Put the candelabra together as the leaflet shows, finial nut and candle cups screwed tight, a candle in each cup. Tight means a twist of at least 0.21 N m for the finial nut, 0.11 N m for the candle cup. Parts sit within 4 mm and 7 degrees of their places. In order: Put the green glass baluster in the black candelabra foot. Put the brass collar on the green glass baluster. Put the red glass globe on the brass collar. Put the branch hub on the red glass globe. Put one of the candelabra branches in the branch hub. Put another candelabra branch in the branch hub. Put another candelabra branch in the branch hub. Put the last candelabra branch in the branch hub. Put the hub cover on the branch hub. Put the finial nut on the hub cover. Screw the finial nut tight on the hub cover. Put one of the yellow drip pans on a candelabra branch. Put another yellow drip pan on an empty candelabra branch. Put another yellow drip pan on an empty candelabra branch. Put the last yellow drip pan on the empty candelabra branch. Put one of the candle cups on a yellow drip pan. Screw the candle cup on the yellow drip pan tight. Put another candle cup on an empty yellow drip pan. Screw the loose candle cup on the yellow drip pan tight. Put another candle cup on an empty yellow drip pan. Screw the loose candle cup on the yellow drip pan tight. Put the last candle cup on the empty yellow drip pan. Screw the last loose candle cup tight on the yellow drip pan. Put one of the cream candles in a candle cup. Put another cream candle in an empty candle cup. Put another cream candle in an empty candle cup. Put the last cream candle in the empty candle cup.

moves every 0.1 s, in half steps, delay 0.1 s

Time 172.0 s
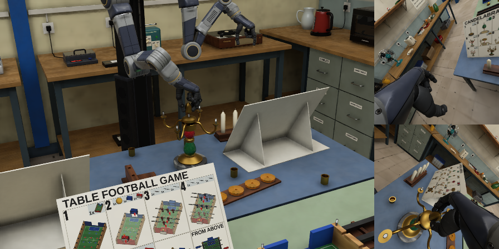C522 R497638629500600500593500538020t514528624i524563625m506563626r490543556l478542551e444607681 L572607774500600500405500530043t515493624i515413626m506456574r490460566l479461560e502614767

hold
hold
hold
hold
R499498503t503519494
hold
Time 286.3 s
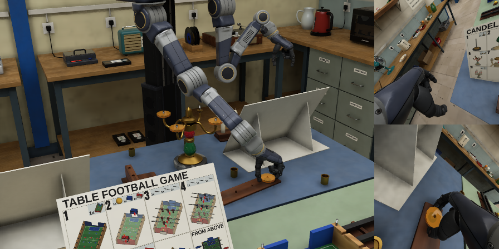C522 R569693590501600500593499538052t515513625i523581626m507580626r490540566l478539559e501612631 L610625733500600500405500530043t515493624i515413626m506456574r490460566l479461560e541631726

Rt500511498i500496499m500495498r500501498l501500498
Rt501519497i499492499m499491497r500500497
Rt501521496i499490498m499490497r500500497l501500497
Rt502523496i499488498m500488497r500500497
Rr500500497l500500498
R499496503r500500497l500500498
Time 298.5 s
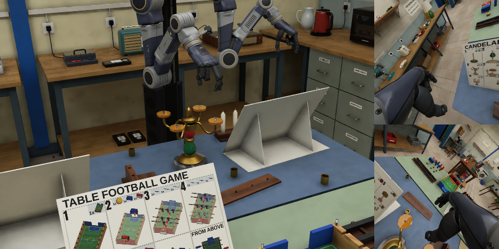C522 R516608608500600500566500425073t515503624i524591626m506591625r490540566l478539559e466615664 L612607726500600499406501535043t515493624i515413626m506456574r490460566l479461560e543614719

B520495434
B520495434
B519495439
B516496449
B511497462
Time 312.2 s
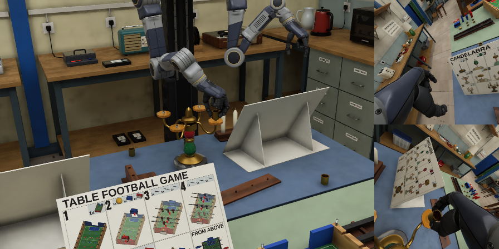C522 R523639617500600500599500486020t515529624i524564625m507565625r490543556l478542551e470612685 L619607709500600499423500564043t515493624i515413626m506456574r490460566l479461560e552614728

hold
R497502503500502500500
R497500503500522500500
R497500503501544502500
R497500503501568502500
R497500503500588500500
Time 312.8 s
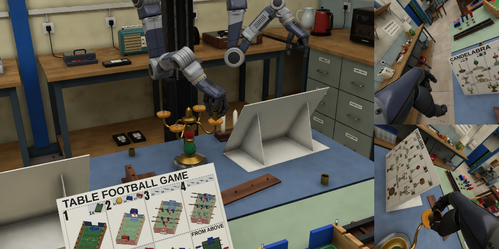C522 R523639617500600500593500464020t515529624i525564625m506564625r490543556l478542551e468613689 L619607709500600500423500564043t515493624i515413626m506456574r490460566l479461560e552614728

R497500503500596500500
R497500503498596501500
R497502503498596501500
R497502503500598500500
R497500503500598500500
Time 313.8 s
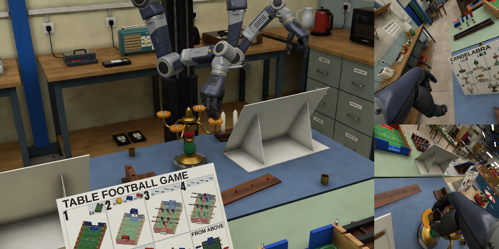C522 R523640618500600500450500413020t516529624i525564625m506564625r490543556l478542551e479611691 L619607709500600499423500564043t515493624i515413626m506456574r490460566l479461560e552614728

R496500501500578500500e570462475
R497500503500556500500
R497500503500530500500
R496500501t500514496
hold
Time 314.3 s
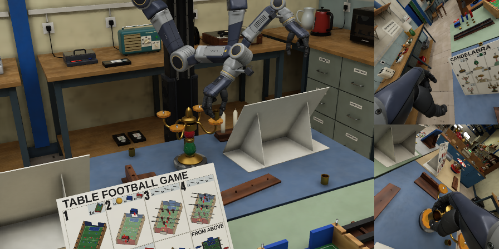C522 R523640618500600499409499459020t517529624i525564625m506564625r490543556l478542551e494603685 L619607709500600499423500564043t515493624i515413626m506456574r490460566l479461560e552614728

hold
Rt500511497i498493498m500496498
R496500501500492500500t500504499i499498499m500499499
R496500501500472500500t500499500i500501500m500501500
R496500501500448500500t500498500i500502500m500502500
R496500501502422499500t500497500i500503500m500503500
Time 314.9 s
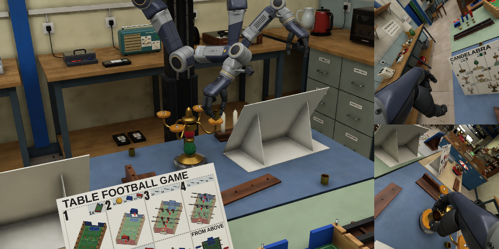C522 R523640618499600500413499450022t517528624i524565625m506564625r490543556l478542551e492604686 L619607709500600499423500564043t515493624i515413626m506456574r490460566l479461560e552614728

R496500501501402497500m500503500
R496500501499392498500
R496498501498390501500i500501500m500502500r500498502l500499501
R497498499500394500500t499499500i500501500r500499504l500499503
R497498499499396498500r500499503
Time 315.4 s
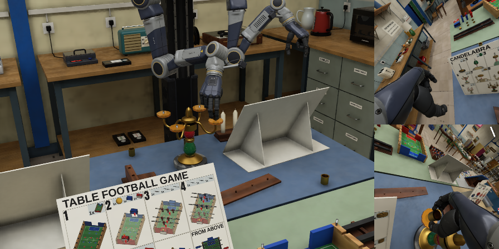C522 R522640618499600500485500401028t516525624i524568625m506568625r490543556l478541551e471613695 L619607709500600499423500564043t515493624i515413626m506456574r490460566l479461560e552614728

R497498499499396498500
R498498501499396498500i499501500r500500502l501498503e474502489
R500498500501398497500l501498503e482498464
R497500497501398497500r500500502l501499503
R497500497501394497500m501501501r500500502
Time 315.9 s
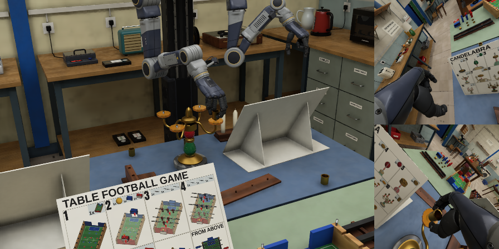C522 R523640618499600500574501433030t516525624i524569625m506569625r490542561l479539556e462615694 L619607709500600499423500564043t515493624i515413626m506456574r490460566l479461560e552614728

R499498498501392497500r500500502l500500502
R500496500500390500500r500500502
R498498501500392500500r500500502l500500502
R498498501502406499500
R498496501502426499500r500499501
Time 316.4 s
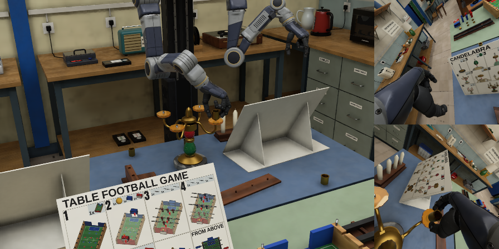C522 R523640617499600499596501527030t516525624i523570625m507570626r490542564l479539559e467608673 L619607709500600499423500564043t515493624i515413626m506456574r490460566l479461560e552614728

R496496501502456499500r500499501
hold
R499498503500498500500r500499501
hold
Rm500498500
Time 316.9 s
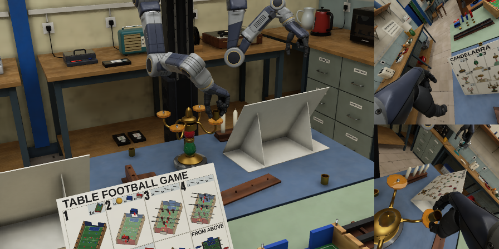C522 R523640617500600500580500560030t516525624i523570625m507570626r490540565l479539560e469603664 L619607709500600499423500564043t515493624i515413626m506456574r490460566l479461560e552614728

R501500502t499509501i500491501m500489500
R503500503t499510501i500489501m500494500
R503498503t500504500i500495500m500494499
Rt500505498i500498499
R501500502500516500500t501512496i499496498m499494498r500501499l500501499
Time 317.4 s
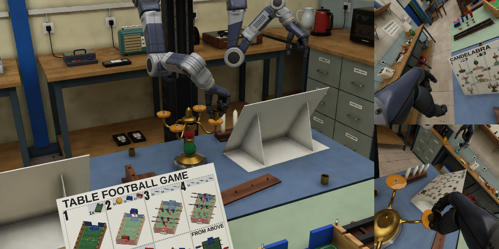C522 R523640618500600500580500560022t515527626i524564627m507564626r490540566l479539560e469603664 L619607709500600499423500564043t515493624i515413626m506456574r490460566l479461560e552614728

R500500500500540500500t501519495i499492498m499492497r500500497l501500497
R501498502500568500500t501521493i499491497m499491496l501500497
R501498502500590500500t502520494r500500497l501501497
R501498502499602498500i498491497m500492497r500500497l501500497
R501498502498606501500r500500497l500500498
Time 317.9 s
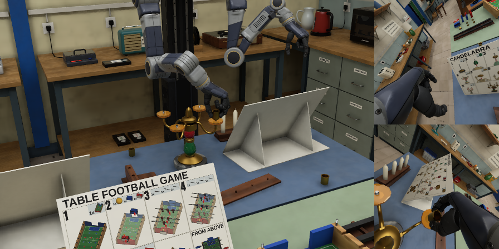C522 R523640617499600501597500525019t515528625i525563626m506562625r490540563l479539557e467609675 L619607709500600500423500564043t515493624i515413626m506456574r490460566l479461560e552614728

R501498502498604501500r500500497l500500498
R501500502497602499500
R501500502499600498500r500501497l500501498
R502498499500600500500e506504532
R502498499498602501500e524500518
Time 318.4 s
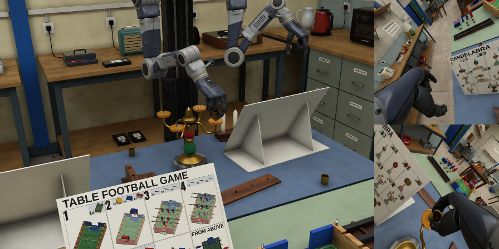C522 R523640617500600501569500428019t514528624i524563625m506562625r490540559l479540553e462615694 L619607709500600499423500564043t515493624i515413626m506456574r490460566l479461560e552614728

R503500501498604501500t504520494r499501499l500501499
R503500501498606501500
R502498499498606501500
R500498500500606500500t505520494r500501499l500501499
R500498500500606500500
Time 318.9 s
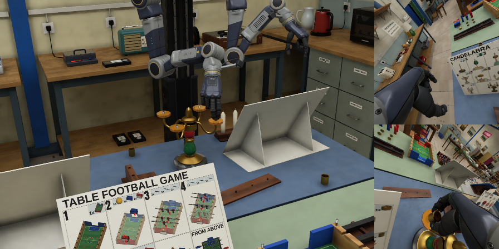C522 R523640617500600500489500401019t513528624i524562625m506562626r490542557l478541552e472613693 L619607709500600499423501564043t515493624i515413626m506456574r490460566l479461560e552614728

R503498501499594503500
R503498501499574503500
R501498502500550500500
hold
Rt506519494r500501500
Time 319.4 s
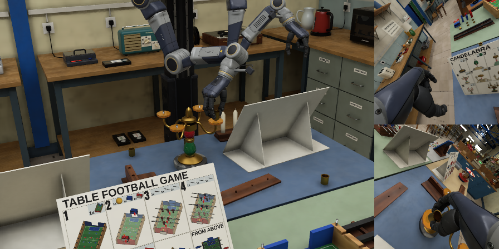C522 R523640617500600500417499444019t513529624i524563625m506563626r490542556l478542551e489606685 L619607709500600499423500564043t515493624i515413626m506456574r490460566l479461560e552614728

hold
hold
R502498499t503510498i499495499m500495499
R502498499500494500500t499500500i500499500m500499500r500499500
R502498499500472500500t499498500i500501500m500501500
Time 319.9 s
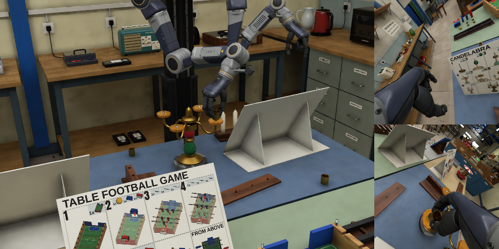C522 R523640617500600500416500445020t515529624i524563626m506563626r490543556l478542551e489605684 L619607709500600499423500564043t515493624i515413626m506456574r490460566l479461560e552614728

R500500500499448498500t499497500i500502500m500503500
R501500502501422497500t500497500i500504500m500503500
R499498503500402500500t501496500i500505500m500505499r500499502l500499501
R497498503500394500500t501498500r500497503l501497503
R496500501500392500500r500499506l500499504
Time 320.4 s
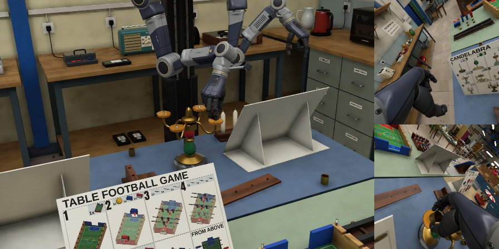C522 R524640617500600500450500413027t513525625i524567626m506567626r490542556l478542551e476612690 L619607709500600500423500564043t515493624i515413626m506456574r490460566l479461560e552614728

R498500501499394498500i499501500m500500499l500499503
R498498501499396498500m500499500r500499503l500501504
R498498501499398498500r500500502l501499504e473502498
R498498501499398498500t501501500r500500502l501499504e479500474
R498500501500398500500r500500502
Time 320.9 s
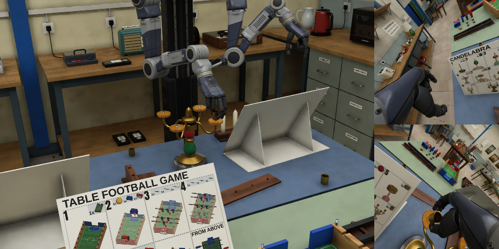C522 R524640617500600500555501416032t514523625i523570626m506570625r490540563l478540557e463615695 L619607709500600499423500564043t515493624i515413626m506456574r490460566l479461560e552614728

R497500499500396500500r500500502
R498500501502394499500r500500502
R498498501502394499500
R499498503502392499500
R497498503502392499500
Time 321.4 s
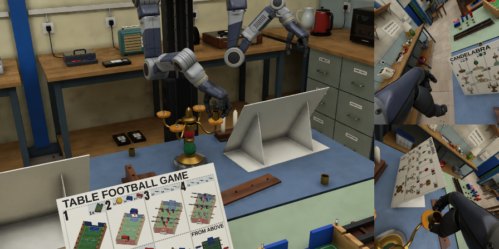C522 R524640617499600499600501499032t515523625i523570626m506570625r490540566l479539559e465611679 L619607709500600499423500564043t515493624i515413626m506456574r490460566l479461560e552614728

R496498501502406499500
R496498501503428501500
R497498503503456501500
hold
hold
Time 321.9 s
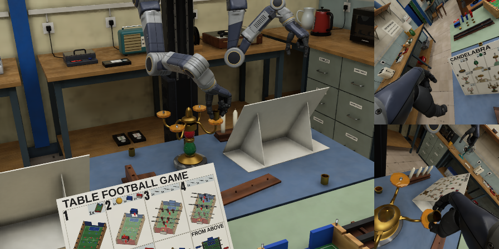C522 R523640617500600500575500566031t515524625i523570626m506570625r490540566l479539559e469601661 L619607709500600500423500564043t515493624i515413626m506456574r490460566l479461560e552614728

R496498501500500500500
hold
Rt500502500i500497500m500498500
Rt500511500i500493500m500490500
Rt500505500m500495500
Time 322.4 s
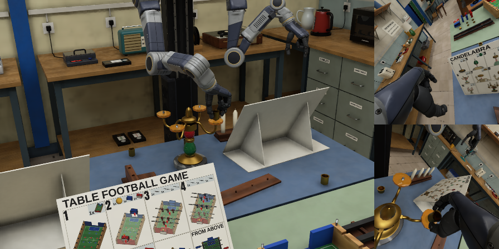C522 R523640617500600500572500569030t515524625i523570626m506569626r490540566l479539559e470601660 L619607709500600499423500564043t515493624i515413626m506456574r490460566l479461560e552614728

Rt500500499i500493500m500494500
Rt500506498i500496499m500497499
Rt501514497i499494498m500495498r500501498l500500498
Rt501521495i499492497m500493497r500500497
R499498503500518500500t501521494m500493497l501500497
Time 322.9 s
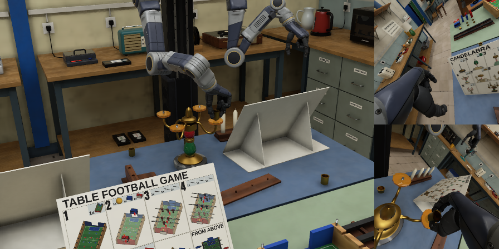C522 R523640617500600500572500569021t516527625i524564626m506562626r490540565l479539558e470601660 L619607709500600499423500564043t515493624i515413626m506456574r490460566l479461560e552614728

R499498503500542500500i499491497r500500497
R501500502500568500500t502519494r500500497l501501497
R501500502500592500500m499492496r500500497
R501498502497604499500r500500497l500500498
R501498502498606501500t503519494r500500497l500500498
